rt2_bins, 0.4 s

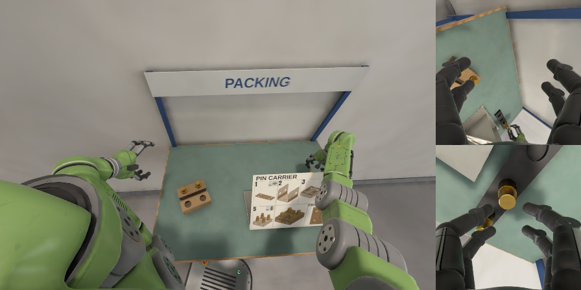R 667 -394 102, 11 -8 -99, 56 83 0, 39, tips 18 -27 147, 18 27 147, -18 28 147, -18 -27 147. L 372 379 332, 71 0 -71, 71 0 71, 103, tips 19 60 147, 18 -59 147, -18 -59 146, -18 59 146. Base. Head 14 50. Camera 108 18 832, 62 16 -77, 24 -97 0

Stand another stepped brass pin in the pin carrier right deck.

0 128 128 107 128 128 127 222 128 136 128 128 119 128 128 120 128 128 136 128 128 128 128 128 128 128 47 128 128 128 128 128 128 128 128 128 128 128 128 128 128 128 128 128
